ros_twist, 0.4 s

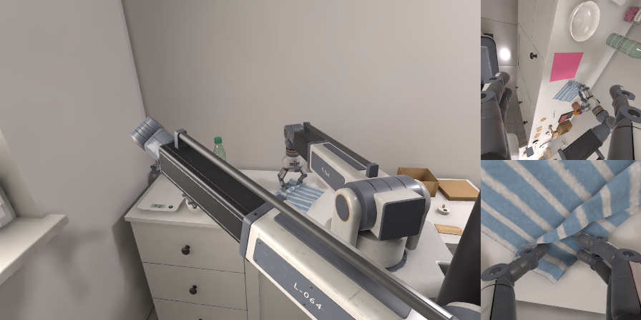R 233 -692 818, -1 -1 -100, 96 28 -1, 39, tips 0 -28 145, 12 29 146, -12 29 146. L 521 -326 1039, -21 -52 -83, 23 -85 47, 126, tips 0 75 145, 12 -74 147, -12 -74 147. Camera 242 363 1478, 18 -87 -46, -98 -18 -5

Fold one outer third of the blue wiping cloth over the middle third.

right_twist: {linear: {x: -0.012, y: -0.004, z: 0.000}, angular: {x: 0.00, y: 0.00, z: 0.00}}
right_gripper: {position: 0.055}
right_thumb: {thumb_x: 0.000, thumb_y: -0.017, thumb_z: 0.002}
right_index: {index_x: 0.000, index_y: 0.021, index_z: 0.001}
right_middle: {middle_x: 0.000, middle_y: 0.020, middle_z: 0.002}
left_twist: {linear: {x: 0.000, y: 0.000, z: 0.000}, angular: {x: 0.00, y: 0.00, z: 0.00}}
left_gripper: {position: 0.126}
left_thumb: {thumb_x: 0.000, thumb_y: 0.000, thumb_z: 0.000}
left_index: {index_x: 0.000, index_y: 0.000, index_z: 0.000}
left_middle: {middle_x: 0.000, middle_y: 0.000, middle_z: 0.000}
